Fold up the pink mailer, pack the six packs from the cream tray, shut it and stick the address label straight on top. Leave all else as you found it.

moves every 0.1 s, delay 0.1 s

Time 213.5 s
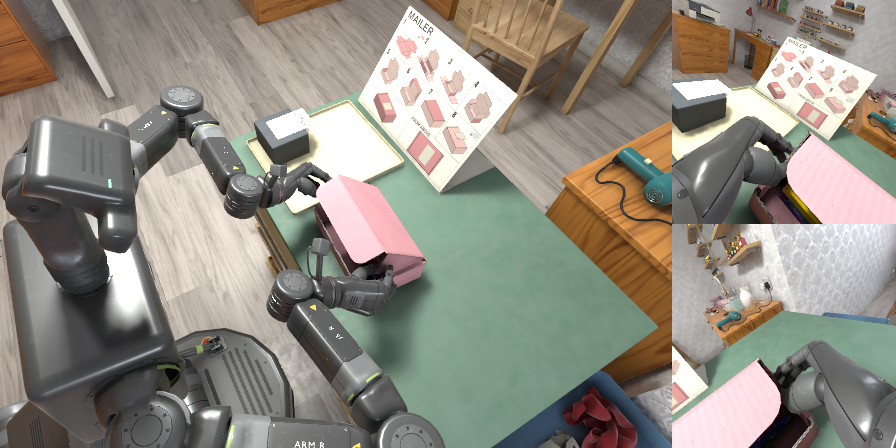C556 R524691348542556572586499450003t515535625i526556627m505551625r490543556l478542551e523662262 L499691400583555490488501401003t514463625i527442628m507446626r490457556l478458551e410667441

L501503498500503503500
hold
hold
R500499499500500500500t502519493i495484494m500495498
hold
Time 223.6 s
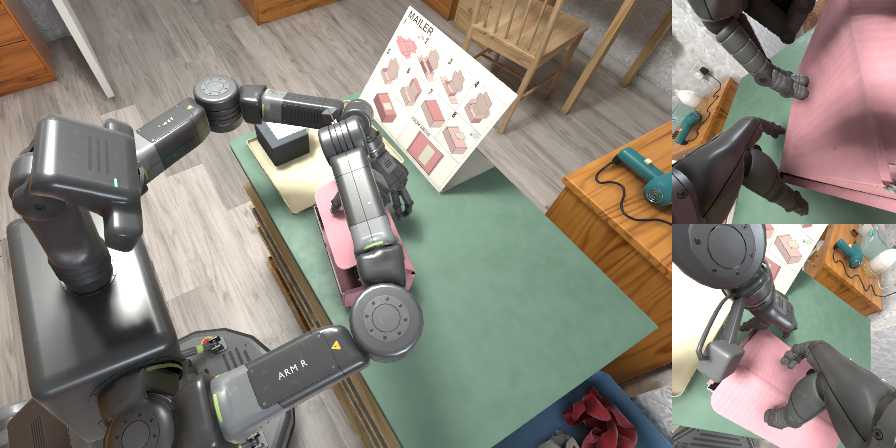C556 R510679380467594490590534528072t515503624i523590625m506591625r490540566l479539559e516636300 L530704402500600500424500564096t515512623i524396625m507393625r490459566l479461560e436653430

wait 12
Rt499502501
hold
hold
hold
hold
hold
hold
Rt500501499
hold
hold
hold
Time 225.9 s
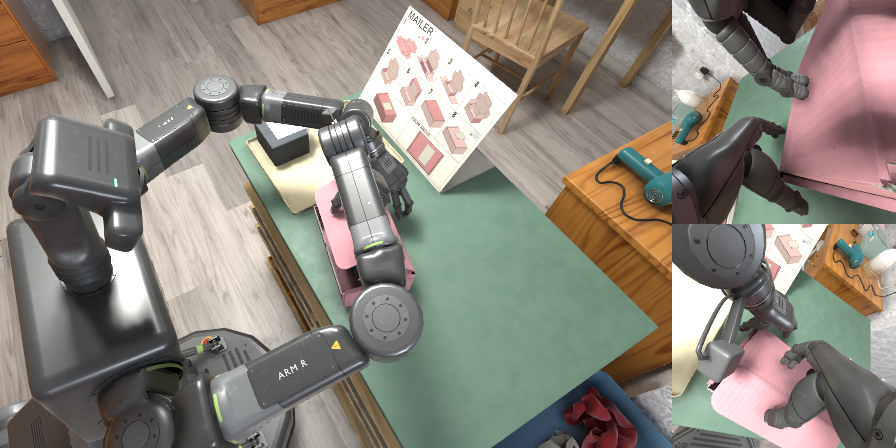C556 R510679380467594490590534528072t515503624i523590625m506591625r490540566l479539559e516636300 L530704402500600500424500564096t515512623i524396625m507393625r490459566l479461560e436653430

hold
hold
hold
hold
hold
Rt500502501
hold
hold
hold
Rt499501500
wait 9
R494501497502502495500 L493499496500501500500
R490503495503503490500 L487498493500502500500
R491505495504502488500t500501499 L488498493
R495506497503500487500m500499500
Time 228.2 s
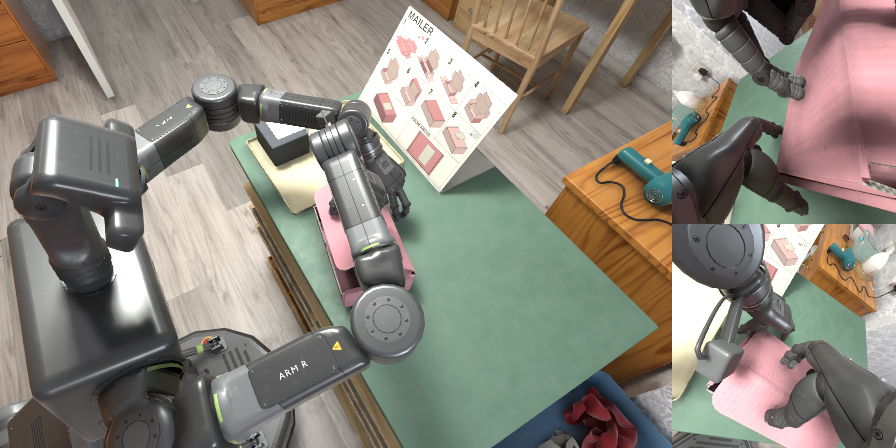C556 R509680379473596493592528526072t514504625i523590625m507592625r490540566l479539559e516635299 L527705401500600500424500565096t515512623i524396625m507393625r490459566l479461560e434653432

R498510498504500485500e499496501
R499513499505500483500
R502513500504500486500 Li501498499
R504511501503500490500t501501501
R506510501502500494500
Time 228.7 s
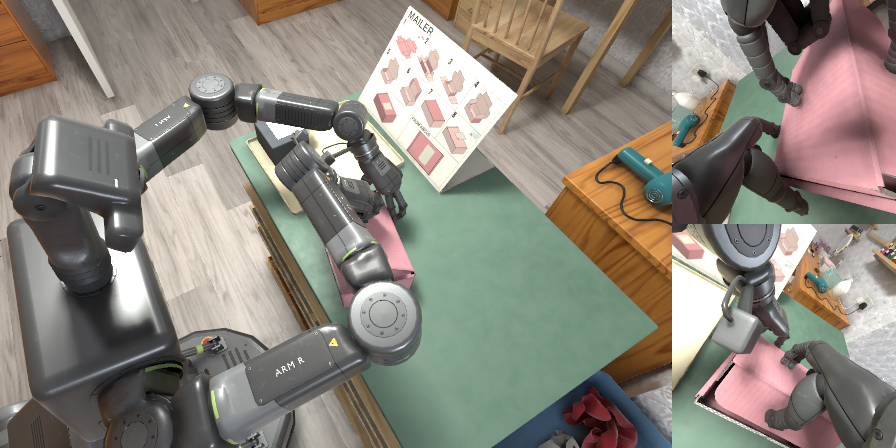C556 R508685379497600499596504527072t514503624i523590625m507591625r490540566l479539559e516634299 L526704400500600500425500566096t515512623i523395625m507393625r490459566l479461560e433653432

R505509500501500496500 Li501497499
R500508499501500495500t502505501 Li501496499
R495509497502500492500t502507501
R492508497503501491500t501508501 L499499499i501498499
R491508496503501491500t501508501
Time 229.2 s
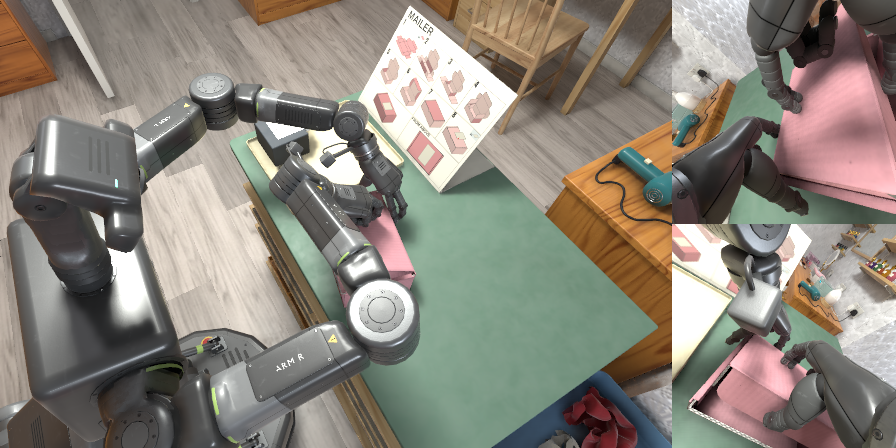C556 R509690379509600502596491527075t515500624i523590625m507591625r490540566l479539559e516636300 L526704400500600500425500566096t515512623i524393624m507393625r490459566l479461560e433653432

R491508496502500493500t500506500i500497500m500497500
R492508497t500506500i500494500m500494500r500500498l500501498 L500495500i501500500
R494506498499500504500r500500497 L500478503i500501501
R496504498496500512500l500500498 L500459508t500492502i500509502m500503500e501480499
R499501498494500519500t500506501i500496501m500494500r500500497l500500498 L495452515501496501500t500487502i499515502m500509500e496474502
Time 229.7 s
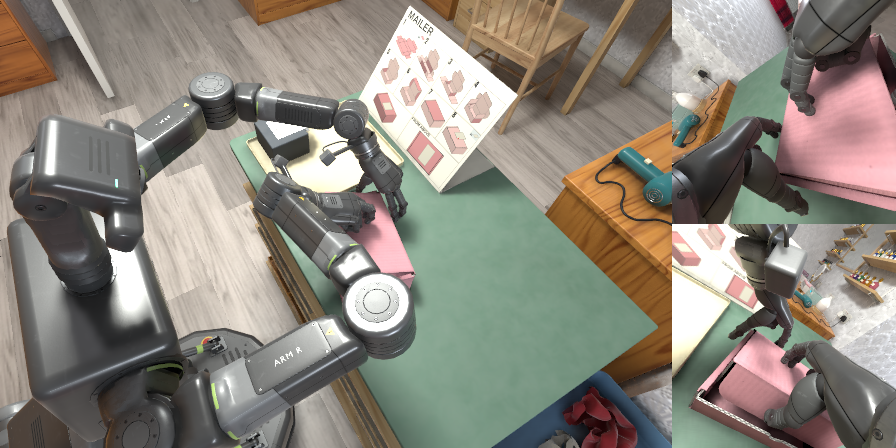C556 R506693378517598505595482526073t515503624i524590625m507593625r490540564l479540558e515637303 L526702401500600500425500566096t515512623i524392623m507393625r490459566l479461560e433652432

R501501499494500523500t500507500i500496500m500493500l500500498 L487456523501491503500t500484501m500512500e487475507
R501504499494500522500t500506500r500500497l501501498 L475467534502483505500t500489500i500507499m500512500e474480514
R501505499495500518500t500502500i500497500m499495500r499501498l500501498 L465473544503477506500t500491499i500507499m500512500e465478517
R499506499497500512500i500501500m499497500 L459477548503473507500t500489500i500511500m500512500
R498508499498500508500t500494500i500505500m500501501r500500503l500499502 L458479549503472507500t500487500i500511500m500512500
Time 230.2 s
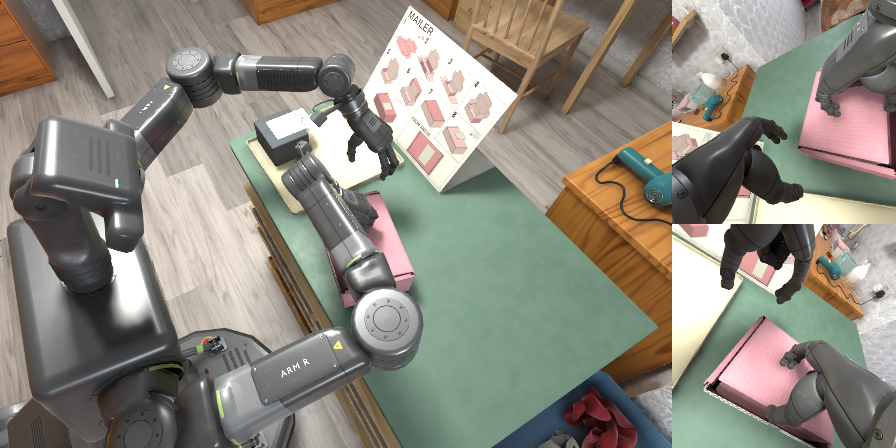C556 R506694378485599496595515526063t515509625i524586625m507589625r490540560l479540555e517641299 L517682416494600502412494548070t515494624i524410626m507409625r490459566l479461560e423639438

R499508499m500502501 L459484550503472508500i500511500m500512500
R500507499i500503500 L462489550502473508500t501496500i500502500m500502500l500500499e470490507
Rr500500502l500500502 L466497551501473508500t501483497i499509499m499508498r500500498l500499498e476493505
Ri501504501r500500502 L468503552500472508500t500499500i500503500m500503500r500500501l500499500e479498504
Rm501503501r500500502l500500502 L470510552499473509500t501489498i500508499m500508499r500500499l500500499e486502503
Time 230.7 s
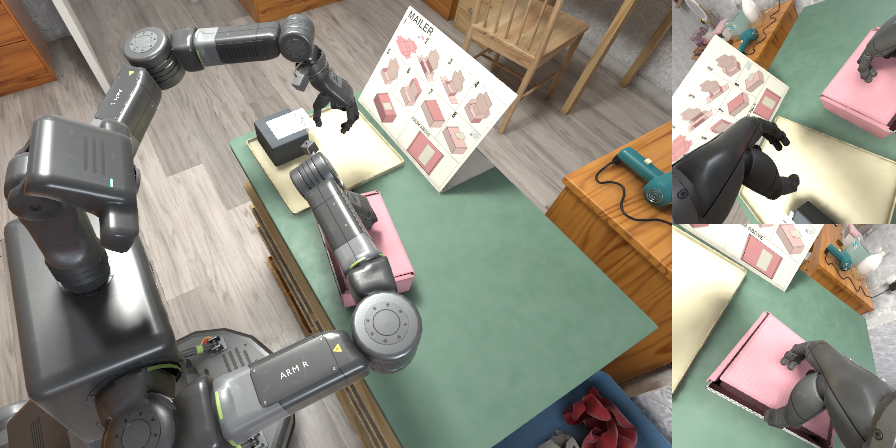C556 R505696378480598495594520526070t515503625i523588625m506588625r490540563l479539557e517642299 L496675442481598499402481500041t515479624i523423625m506422625r490459565l479461559e405633443

Ri501505500r500500502 L470512553499473508500t500507501i501499500m500500501r500500501l500500501e490502503
Rm501504500e500502500 L471513552499473508500e492502502
Ri502506499l501500501 L472511550499474507500t499507501e495502501
Ri502507499 L482506531499484505500
L492503511500494502500
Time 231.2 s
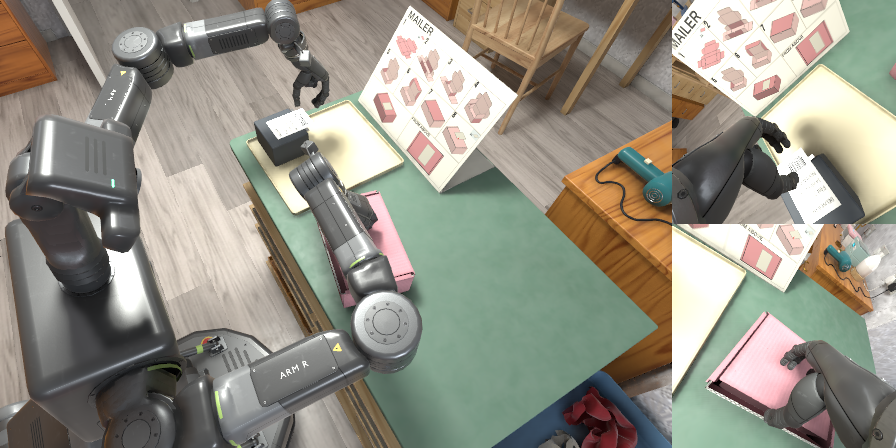C556 R505696378481598495594520526070t515503625i523588626m506589625r490540566l479539559e517642299 L480681468472595484416467456038t515480624i524426625m506426625r490460566l479461559e399634444

Ri502507500m500504501
Ri502507500
Ri502508500m500505501
hold
Ri502508499 L501498499
L502498499
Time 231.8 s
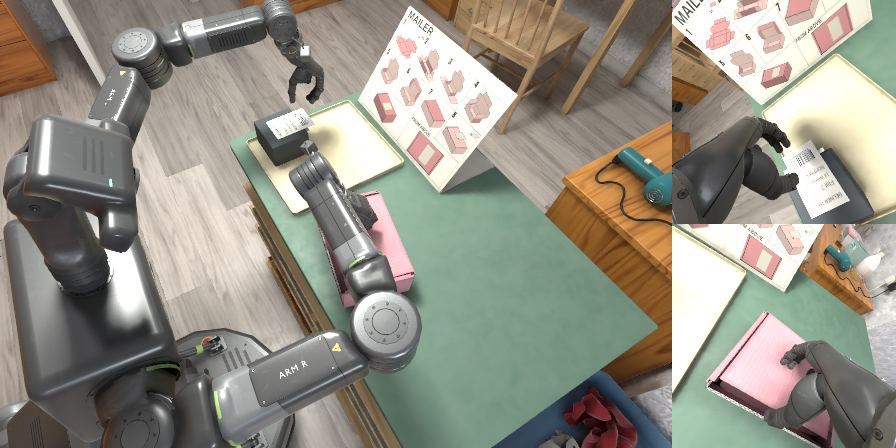C556 R505696378481598495595520526071t515503625i523589626m507590625r490540566l479539560e517642299 L478682471471594482419466452039t515480624i524426625m506426625r490459566l479461559e399635444

Ri502508499
Ri502508499
hold
hold
R501491497i502508499 L501517499
R502478492500498502500t500502500i501501500m500499501 L501535499
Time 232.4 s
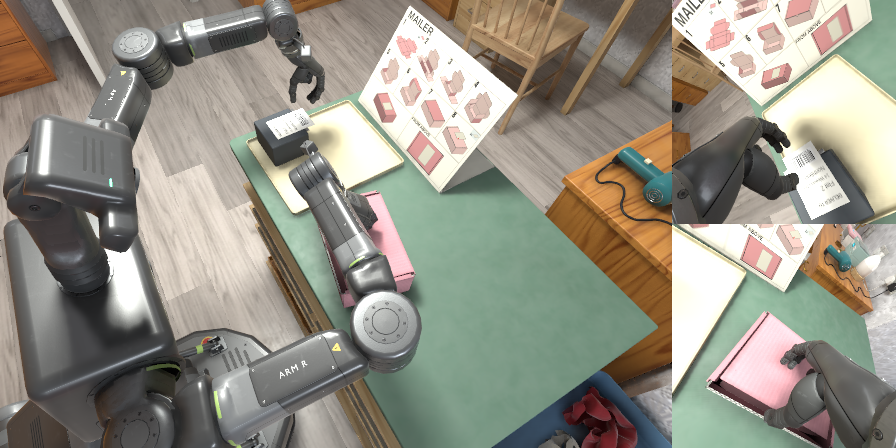C556 R505696378481598495594520526072t515503625i524591625m506591625r490540566l479539560e517642299 L479683471471594482419466452039t515480624i524426625m506426625r490459566l479461559e399635444

R507471476505490496500t500508500i499488501m500490500 L500539499
R511476458509481488500t500511500i499486501 L499526498t500496500i500502500m500503500
R514481444512476484500t500511500i499488500m500488499e516494421 L499513497t500497500i500501500m500501500
R515486441513475483500t500510500i500490500m500487500e509500412 L500503497t501493499i499503500m500503499r500500499l500500499
R515488440513475483500t500509500i500488500m500488500e500508402 L500498499t500496500i500504500m500504500r500500501l500501500
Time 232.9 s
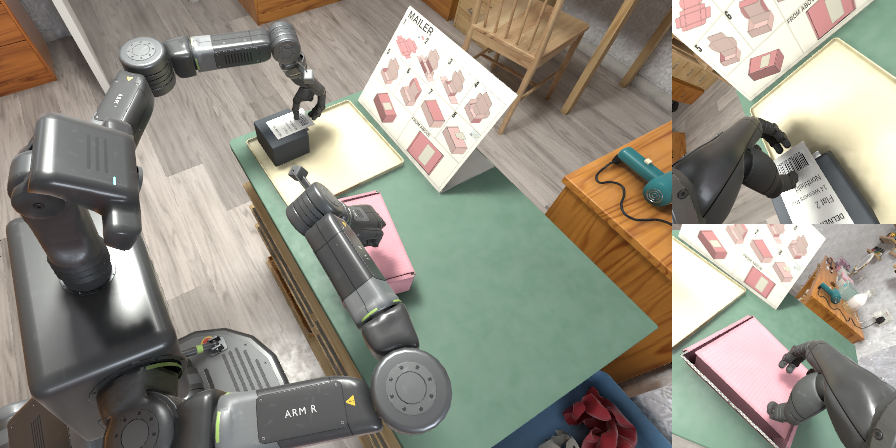C556 R511685361497600504586500552050t515515625i524580626m507580625r490540566l479539560e523637278 L479697471471594482419466452035t515477624i524427625m506428625r490459566l479461559e399640445

R515489442513475483500t500509500i500487500m500488500e487515397 Lt500496500i500507500m500505500
R515488442513475483500t500510500i500488500m500494500e471519393 L500497500i500504500m500504500r500500501
R515489445512477484500t500510500i500493500m500494500e457518399 Lt500497500i500504500m500505500
R510493462508485490500t500504500i500496500m500495500e464511434 L499497499t500497500i500504500m500505500
Ri500498499m500499499e483505473 L499498499t500496500i500504500m500505500
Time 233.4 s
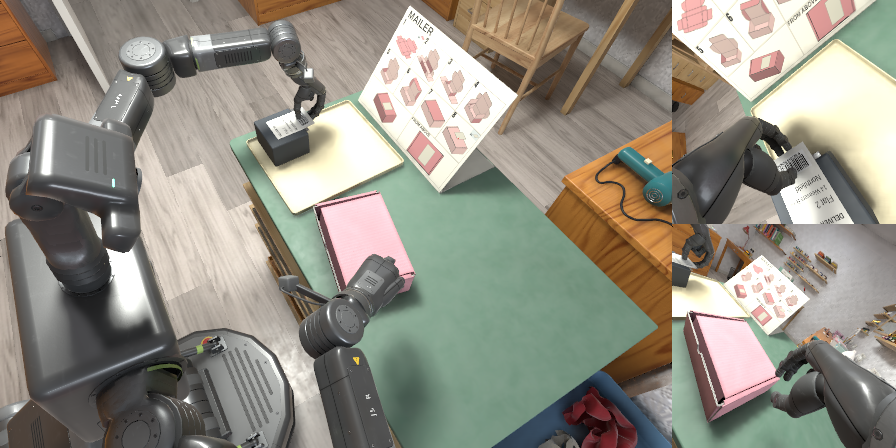C556 R519679336518594528555467577022t515528625i524564626m507566626r490540566l479539560e513644226 L479696471471594482419466452024t515473624i524433625m506434625r490460566l478461560e399640445

Rt500505499i499497499m500497499r500500499l500500499 L499499500t500496500i500504500m500505500
R501500502500500500500t500502500i499500500m500499500r499500500l499500500 L499498500i500504500m500505500
Ri500501500l500500501 L497495498t500496500i500504500m500505500
Rl500500501 L496494497t499496500i500505500m500505500
L496495497t499496500i500505500m500505500
